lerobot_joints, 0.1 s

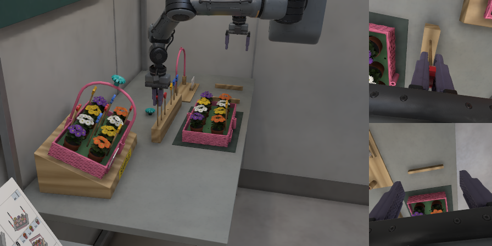R joints 89 104 -101 133 -81 -8 28, 240 -460 282, 0 0 -100, -100 -1 0, 93. L joints 92 16 -124 85 -56 5 69, 506 111 176, 1 -1 -100, 100 0 1, 11. Torso joints 629. Base. Camera 92 1612 834, 18 -88 -43, -98 -21 3
{"right_j1.pos": 89.1, "right_j2.pos": 103.9, "right_j3.pos": -101.3, "right_j4.pos": 133.3, "right_j5.pos": -81.0, "right_j6.pos": -8.2, "right_j7.pos": 28.4, "right_grip.pos": 99, "left_j1.pos": 92.0, "left_j2.pos": 16.3, "left_j3.pos": -124.3, "left_j4.pos": 84.7, "left_j5.pos": -56.0, "left_j6.pos": 4.6, "left_j7.pos": 69.4, "left_grip.pos": 12, "t1.pos": 628.8, "forward.pos": 0.0, "left.pos": 0.0, "turn_left.pos": 0.0}

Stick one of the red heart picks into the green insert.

{"right_j1.pos": 89.2, "right_j2.pos": 104.0, "right_j3.pos": -101.3, "right_j4.pos": 133.3, "right_j5.pos": -81.1, "right_j6.pos": -8.2, "right_j7.pos": 28.4, "right_grip.pos": 99, "left_j1.pos": 94.5, "left_j2.pos": 17.3, "left_j3.pos": -122.8, "left_j4.pos": 87.1, "left_j5.pos": -58.4, "left_j6.pos": 5.7, "left_j7.pos": 70.2, "left_grip.pos": 0, "t1.pos": 628.6, "forward.pos": -0.1, "left.pos": -0.1, "turn_left.pos": 0.0}
